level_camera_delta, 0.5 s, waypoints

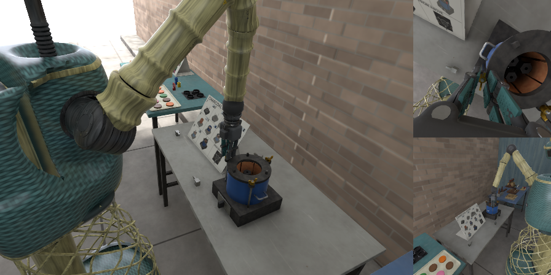R 119 657 905, 1 100 0, 63 0 -77, 18. Base. Camera 892, 2 54 84, 100 -3 0

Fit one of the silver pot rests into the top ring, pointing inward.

R511477506500499500524
